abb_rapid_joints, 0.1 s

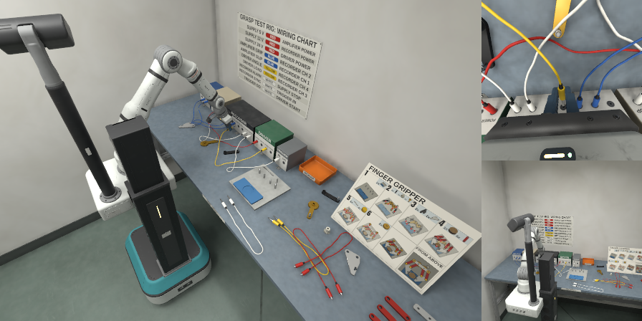R joints 85 38 109 -6 13 8, 106 -583 64, 1 -35 -94, 100 4 0, 13. Torso joints 519. Base. Camera -1013 105 1015, 60 -42 -68, -56 -83 1
MoveAbsJ [85.0,37.5,109.5,-5.6,12.7,8.0], vmax, fine, tool0;
g_MoveTo 12.6;
Set_torso [519.0];
Set_base [0.0,0.0,0.0];

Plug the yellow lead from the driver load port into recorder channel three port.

MoveAbsJ [85.1,38.9,107.4,-4.6,14.0,7.2], vmax, fine, tool0;
g_MoveTo 0.5;
Set_base [0.2,0.0,0.0];
